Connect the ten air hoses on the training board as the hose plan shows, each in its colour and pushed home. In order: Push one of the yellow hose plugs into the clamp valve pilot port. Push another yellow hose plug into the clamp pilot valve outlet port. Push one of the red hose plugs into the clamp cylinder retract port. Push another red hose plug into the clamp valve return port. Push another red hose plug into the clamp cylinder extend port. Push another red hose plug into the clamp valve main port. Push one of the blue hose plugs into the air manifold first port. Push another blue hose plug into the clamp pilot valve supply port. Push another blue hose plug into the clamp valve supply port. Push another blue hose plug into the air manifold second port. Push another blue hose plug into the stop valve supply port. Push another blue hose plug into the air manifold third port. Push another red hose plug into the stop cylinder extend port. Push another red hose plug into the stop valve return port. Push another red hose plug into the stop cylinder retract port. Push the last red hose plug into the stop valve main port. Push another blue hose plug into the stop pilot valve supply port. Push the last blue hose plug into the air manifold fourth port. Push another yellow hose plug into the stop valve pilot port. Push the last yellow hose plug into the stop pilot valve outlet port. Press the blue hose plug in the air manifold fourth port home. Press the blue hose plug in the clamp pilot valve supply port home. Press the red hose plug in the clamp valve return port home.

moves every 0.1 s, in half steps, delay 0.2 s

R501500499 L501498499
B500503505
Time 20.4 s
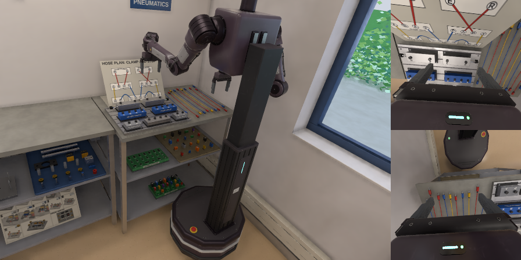C531 R558645628500600500419500442110e629608573 L443636648500600500581500558110e490596578

B499511518
R499498496 B497521535
B495529549
B494535559
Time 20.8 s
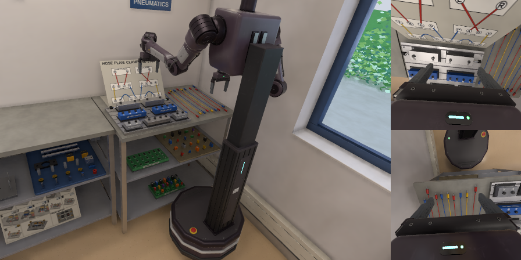C531 R554645627499600499421499439110e627608573 L438635642499600499579501561110e487596575

B494538565
B494538564
B495534558
B496528548
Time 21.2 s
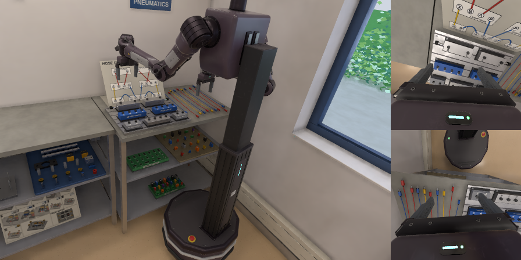C531 R528645610500600500433500425110e612608572 L411636603500600500566500575110e474596550

B497520534
B498509516
hold
hold
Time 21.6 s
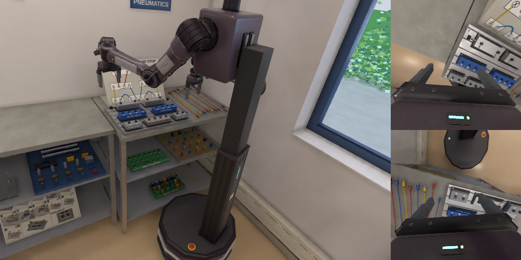C531 R513645595500600500444500417110e600608569 L398636574500600500556500583110e466596527

hold
hold
hold
hold
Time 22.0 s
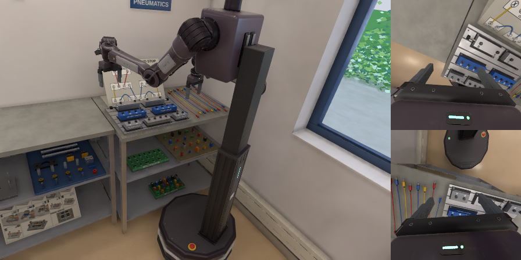C531 R514645597500600499443499418110e599608569 L399635576500600500556501583110e466596526

hold
L504498499
hold
L503498500
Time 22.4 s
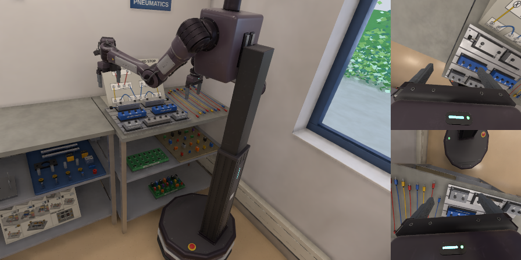C531 R513645596500600500444500417110e599608569 L398636575500600500556500583110e466596526

R499500501501498501500
R493502510506494503500
R482504528508486506500
R470506544514476509500e487512539
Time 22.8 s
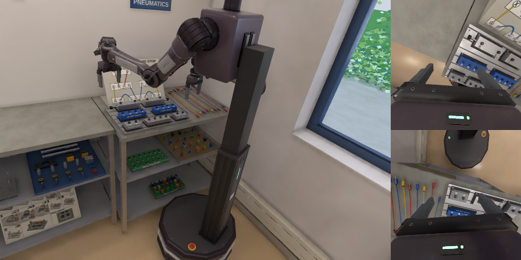C531 R513645597499600500445500417110e599608569 L398636575500600500556500583110e466596526

R457508553519464512500
R450512554524452511500e486510567
R447514549524444508500e485508576
R446516547527436505500
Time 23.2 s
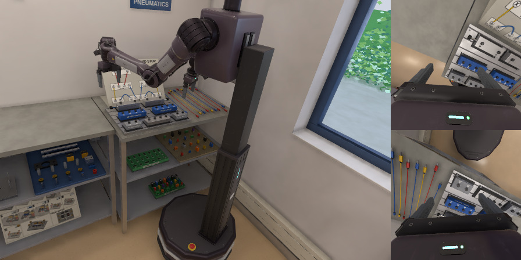C531 R505647607491599511464507407110e597610577 L398636575500600500556500583110e466596526

R443518550531428504500e484498580
R444518557535424500500
R447518570540420496500
R451516583544420492500e483476588
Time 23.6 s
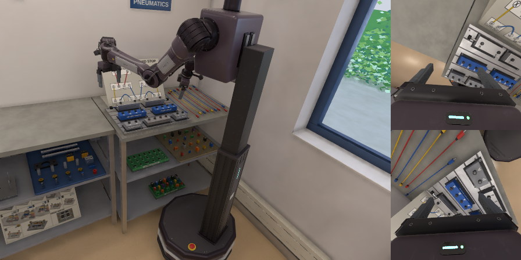C531 R492651617479595525514528405110e595611594 L398635575500600500556500583110e466597526

R456512594547420486500
R463506605550422484500e485462584
R470498615553426481500e487456580
R478492624555430477500e490450577
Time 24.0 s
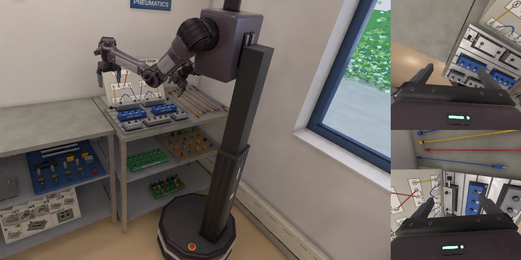C531 R481654636467586539566551444110e592605615 L398636575500600500556500583110e466596526

R487484628553436475500e491448570
R496474629552442474500
R503468625551450472500e496446552
R512462619546458474500
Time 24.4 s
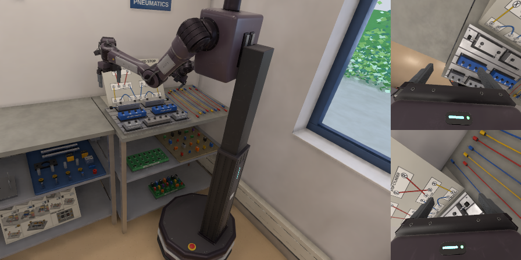C531 R477653663458574553589546506110e590594632 L398636575500600500556500583110e467597526

R517460607542464475500
R517458596538470476500
R518462579531476480500
R514468560525482485500
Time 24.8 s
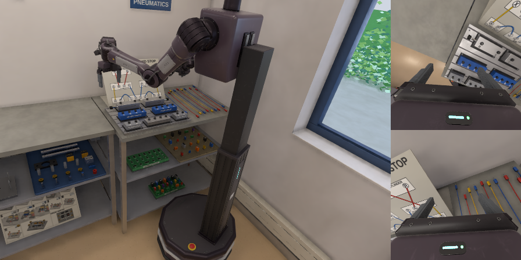C531 R480646689454563562587518546110e591582642 L398635575500600500556500583110e467597526

R512476540517488489500
R509486522509494495500
R503492506
hold
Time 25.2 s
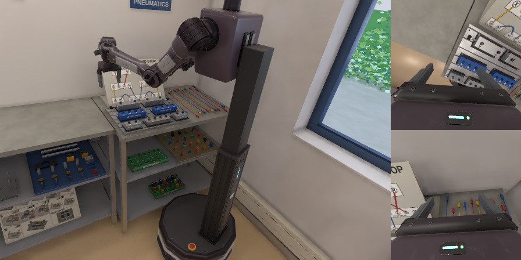C531 R484641702453558566581500558110e592575646 L398636575500600500556500583110e467597526

hold
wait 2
R502498496501500499500
R502496493
hold
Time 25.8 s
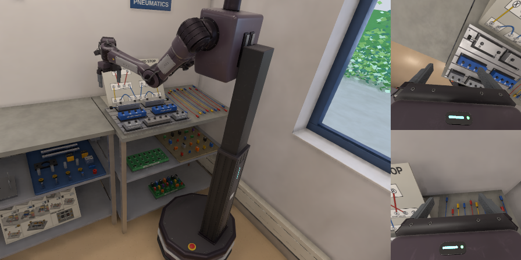C531 R484640702452558566581500558110e592575646 L398636575500600500556500583110e467597526

hold
hold
L500498497
L494490503503500506500
L484476512505500514500
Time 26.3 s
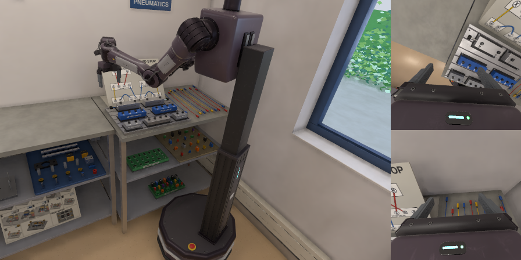C531 R484640702453558567581499558110e592574646 L398635575500600500556500583110e467597526

L475460523509502524500
L469442537513504535500
L472428553518508540500e477492483
L486418567524514543500
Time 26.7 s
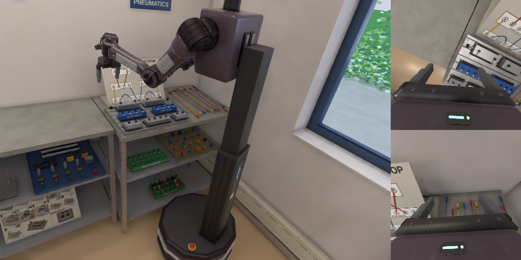C531 R484640702453558567581499558110e592574646 L394629580486599505556504582110e466597524

L509412581528522542500e473492476
L540418588527530538500e471490475
L574430592527536532500e471490472
L609452587524544524500e472492469
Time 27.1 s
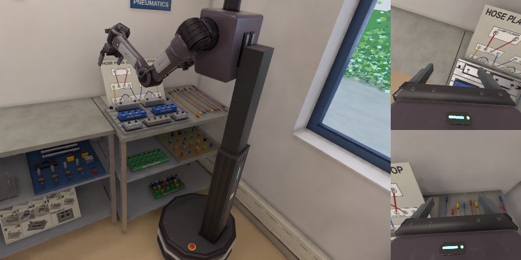C531 R484640702453558567581499558110e592574646 L393611596457587526565509576110e461596520

L637478572519548512500e474492469
L656504552513550502500e477490469
L665528526504550496500e479492471
L660544500498546491500e480492472
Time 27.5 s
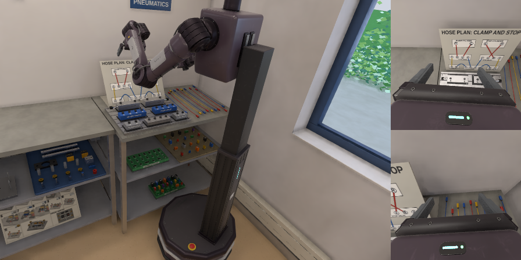C531 R484640702453558567581499558110e592574646 L419604615458574553585510552110e456595513

L648552481492540486500e484492477
L627552467489534485500e487492482
L599546463489526488500e489496485
L569534466491518490500
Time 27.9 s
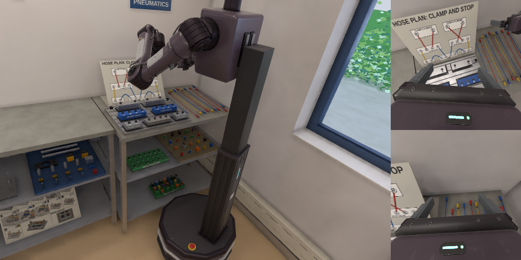C531 R484640702453557567581499558110e592574646 L452614614482577561597504523110e452594507

L539518478493510493500e497496497
hold
hold
hold
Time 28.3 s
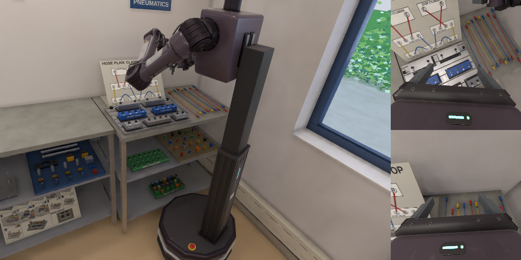C531 R484640702453557567581499558110e592575646 L465620609494582557599500511110e451593504

hold
L502498496
hold
R502500496 L502502496
R502510496e497520497 L500512497e498512504
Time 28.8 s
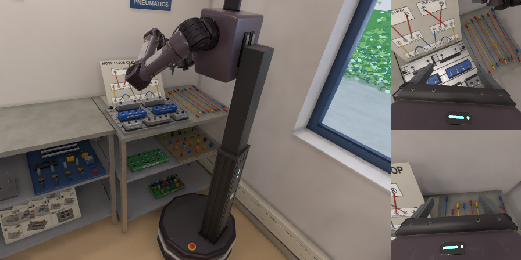C531 R484640702453558567581499558110e592575646 L465620609494582557599499511110e451593504

R500526497e496536498 L500526497e498526504
R500538497e496544498 L500538497e500538503
R500546497e493548498 L500546497e501544499
R500548497e493550498 L500550497e502546496
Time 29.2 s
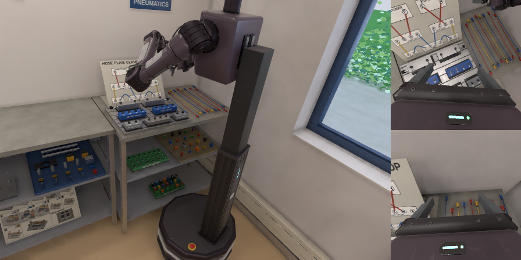C531 R484644702453558567581499558110e592578646 L465623608494582557599499511110e451596504

R500540497e494546500 L502544496e500542500
R502538496e496546498 L502540496e501542501
R503540497e496546498 L500538497e500540503
R501538499e494544500 L500538497e498540504
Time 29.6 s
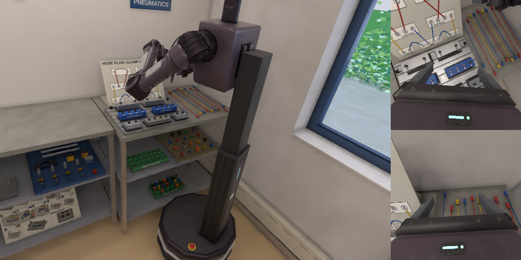C531 R484654702453558567581499558110e592588646 L465634609494582557599499511110e451606503

R500538497e496544501 L500538497e498540504
R500540497e496546498 L500540497e500542503
R500538497e496546498 L502540496e500540503
R500536497e497544500 L502538496e500540503
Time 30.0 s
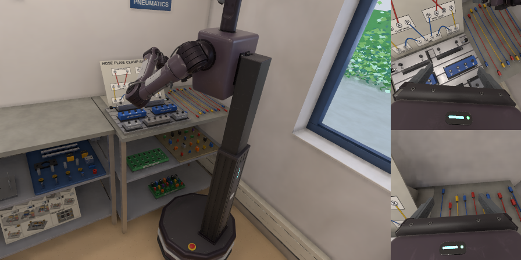C531 R484663702453558567581499558110e592597646 L465643609494582557599499511110e451615503

R502528496e499540501 L500530497e497536508
R503516497e499530501 L501516499e497526511
hold
R500498497
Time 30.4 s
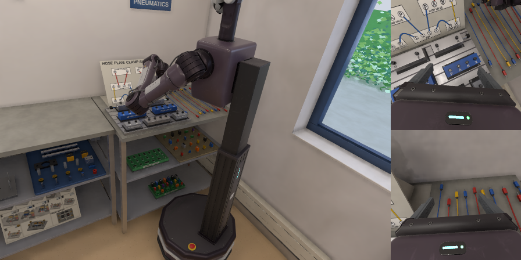C531 R484672702453557567581499558110e592606646 L465652608494582557599499511110e451624503

hold
hold
hold
R497502503500500500460
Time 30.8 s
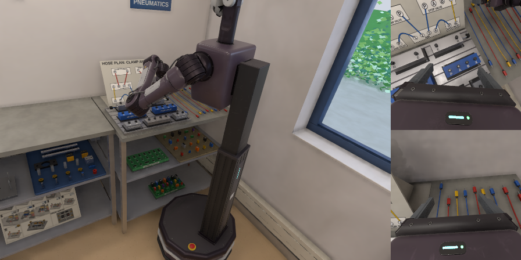C531 R484673702453558567581499558110e592607646 L465652609494582557599499511110e451625504

R493504510500500500460
R489508515500500500460
R486512521
R483520526500500500460
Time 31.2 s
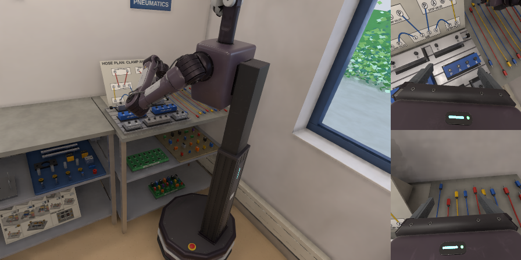C531 R483673703453558567581499558110e591608646 L465652609494582557599499511110e451625504

R480526529501500501460
R478530526501500501460
R478530523500500500460
R482528519500502500472
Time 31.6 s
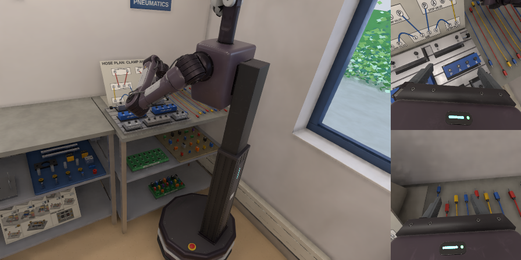C531 R479678709453557567581499558065e585613645 L465652609494582557599499511110e451625504

R488526514
R494520508500500500500
R497512506
R499504501
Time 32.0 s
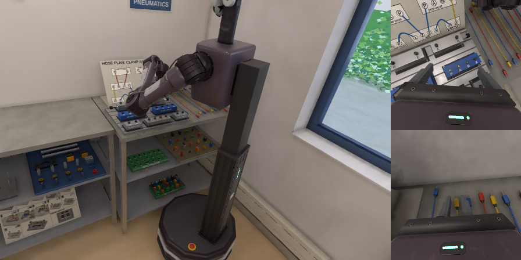C531 R475685714453557567582500557022e577617644 L465652609494582557599499511110e451625504

hold
hold
hold
R501502499
R501508499501498501500
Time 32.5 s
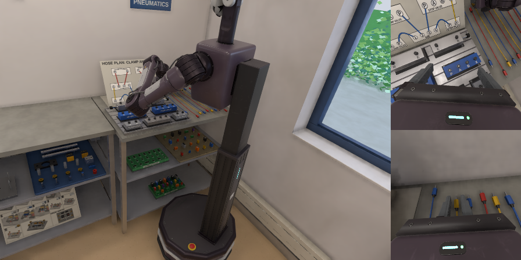C531 R474687715453558567582500558022e575618644 L465652609494582557599499511110e451625504

R501508499
R501508499
R500506497
R499504496
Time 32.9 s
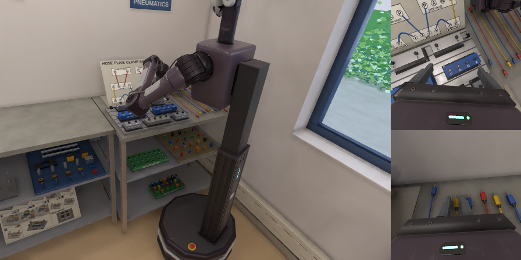C531 R474689716452557567581500558022e575619643 L465652609494582557599499511110e451625504

R500502497
R500502497
hold
R501502499
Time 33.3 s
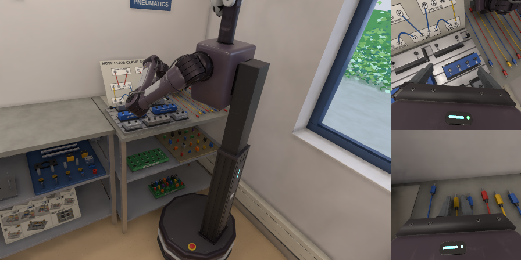C531 R474690716452557567581500558022e574619643 L465652609494582557599499511110e451625504

R501502499
R500502497
R500500497
R500500497
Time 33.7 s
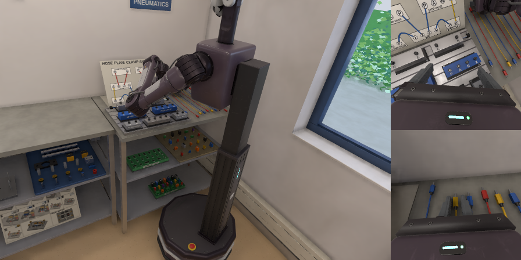C531 R474691716452557567581500558022e573620643 L465652609494582557599499511110e451625504

R500502497 L500500497
R501504499
R500498497 L500498497
hold
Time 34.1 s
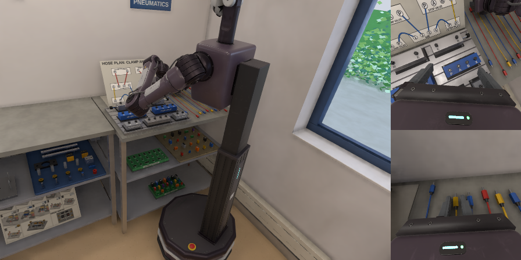C531 R474692716452557567581500558022e573620642 L465652609494582557599499511110e451625504

hold
hold
hold
hold
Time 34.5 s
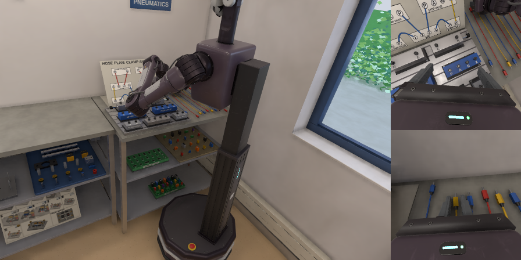C531 R474692716452557567581500558022e573620643 L465652609494582557599499511110e451625504

R500498497500500500495
R500496497
hold
R500496497500500500505
R501496499
hold
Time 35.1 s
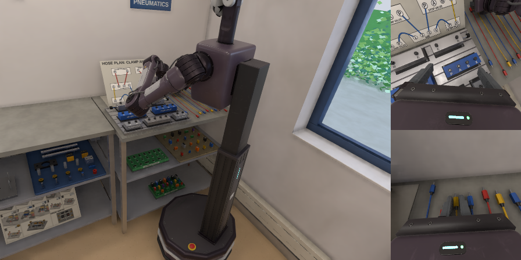C531 R474692716452557567581500558017e573620643 L465652609494582557599499511110e451625504

R501496499500500500483
hold
hold
hold
hold
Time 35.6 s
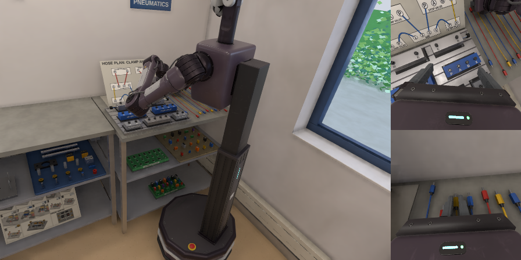C531 R474691716452557567581500558013e573620643 L465652609494582557599499511110e451625504

hold
R500482494
R499466493
R503452492
R506444489
R509438483
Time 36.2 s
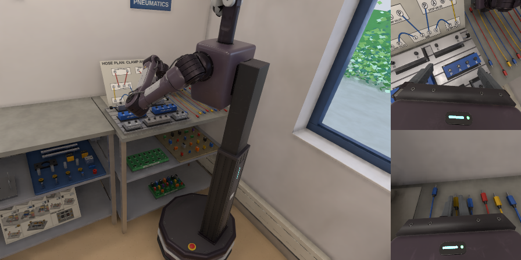C531 R474687715452557567581500558013e575618643 L465652609494582557599499511110e451625504

R512434478503500500500
R518426472
R526422466501498501500
R530414462503498503500
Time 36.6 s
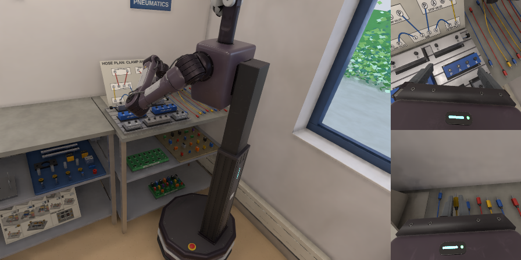C531 R476673712452557567581499558013e582613646 L465652609494582557599499511110e451625504

R533412456
R533410453504498502500
R532410455
R529412455503500503500
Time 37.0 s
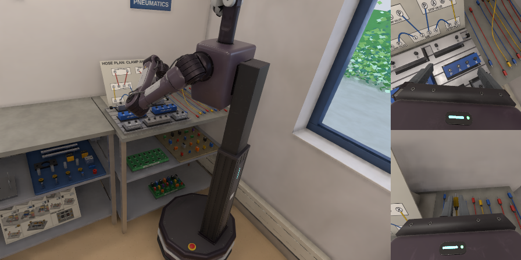C531 R483655703451554568581499559013e594602648 L465652609494582557599499511110e451625504

R527414456503500503500
R526418457503498503500
R527424462
R523432468501498501500
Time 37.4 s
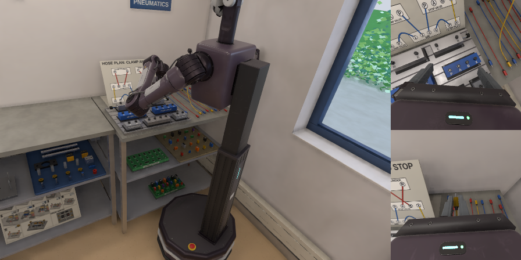C531 R489636693449552569580499560013e603586649 L465652609494582557599499511110e451625504

R517440477504498502500
R513446485
R510448491501498501500
R506450492
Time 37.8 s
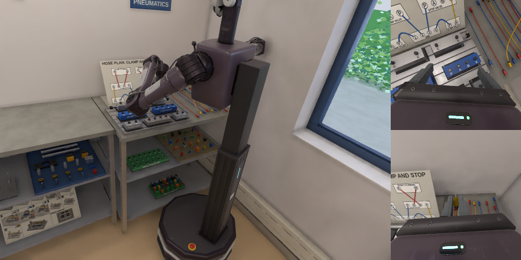C531 R493622687447550569579499561013e607571647 L465652608494582557599499511110e451625504

R506452489500498500500
R506454489501496501500
R506460489
R505460490501498501500
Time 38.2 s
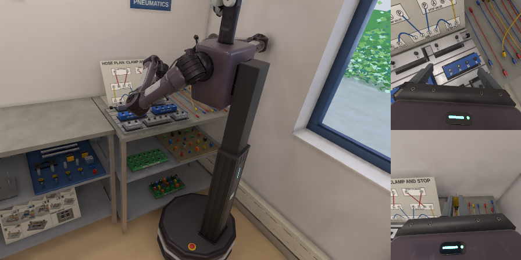C531 R495612686446549568578499563013e609566645 L465652609494582557599499511110e451625504

R505460490501498501500
R505460490501496501500
R505462490
R502464490503496500500
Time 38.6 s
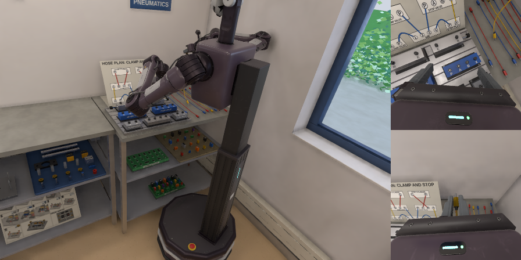C531 R495603684444548567577500564013e611561643 L465652609494582557599499511110e451625504

R500466492
R500468492501498501500
R500472492501498501500
R499474490501496501500
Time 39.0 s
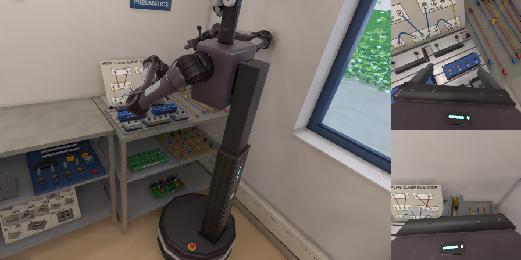C531 R496596683442547567575499566013e612559642 L465652609494582557599499511110e451625504

R499476490
R500478492501496501500
R499482493
R498482491501496501500
